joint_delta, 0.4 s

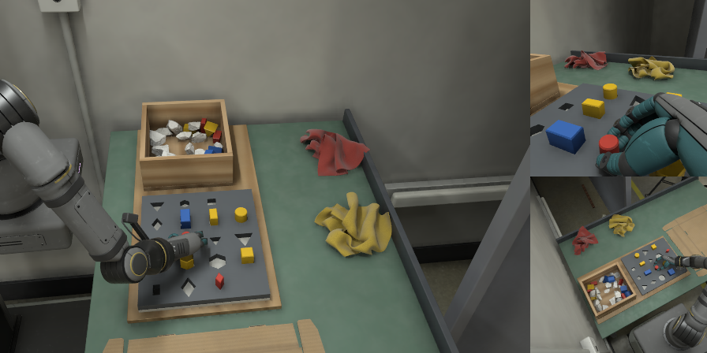R joints 64 45 19 113 64 52 -89, 413 -116 51, 1 73 -68, 100 2 4, 17, tips 13 24 105, 18 54 105, 4 52 106. Torso joints 505. Base. Camera 421 -851 897, 15 72 -67, 99 -16 5

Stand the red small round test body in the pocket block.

R500500500500500500500507t500496500i500503499m500505500
